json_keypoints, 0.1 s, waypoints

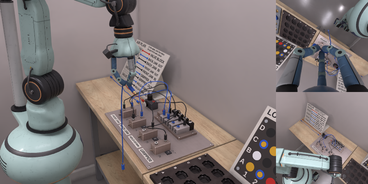R 180 -315 389, -1 -8 -100, 14 99 -8, 8, tips 0 -15 146, 9 4 147, -9 5 147. Camera -279 -1015 755, 53 73 -44, 81 -59 -2
{"arm": {"points": [182.2, -305.7, 508.2, 178.6, -329.1, 389.8, 182.3, -301.8, 387.5], "thumb": [0.0, -15.3, 146.4], "index": [8.7, 4.5, 147.3], "middle": [-9.4, 4.6, 147.5]}}

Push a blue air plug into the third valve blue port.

{"arm": {"points": [182.0, -307.0, 507.9, 179.0, -328.0, 389.2, 182.4, -303.6, 387.3], "thumb": [0.0, -15.1, 145.9], "index": [6.6, 3.9, 146.5], "middle": [-7.3, 4.0, 146.9]}}
